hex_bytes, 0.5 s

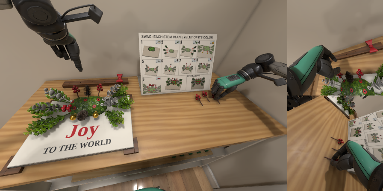R 415 350 366, -3 100 -1, -100 -3 -3, 0, tips 15 37 125, 17 52 126, 6 44 72, -10 40 64, -22 39 57. L -237 184 343, -5 100 8, 48 10 -87, 11, tips 15 -28 124, 15 -65 126, 6 -44 74, -10 -40 66, -22 -39 59. Base. Head -10 28. Camera 1166, 3 70 72, 100 -5 0

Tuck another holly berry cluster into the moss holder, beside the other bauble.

803802756800800800FEB8068237F07FA7E97F28008017CC80180D7E280B8067EF800800800800800800E21800800800800800800800800800800800800800800800800800800800800
